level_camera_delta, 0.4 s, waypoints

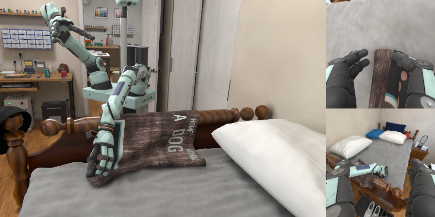R -428 76 1224, 63 39 -67, -73 0 -69, 152, tips 0 -92 177, 15 91 178, -15 91 178. L -253 600 889, -11 74 -66, -68 43 59, 63, tips 0 43 177, 15 -43 178, -15 -43 178. Camera 1526, 2 32 95, 100 -5 0

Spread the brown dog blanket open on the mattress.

R500500500t500500500i500499500m500500500 L506459511501497501507t500506500i500500500m500500500
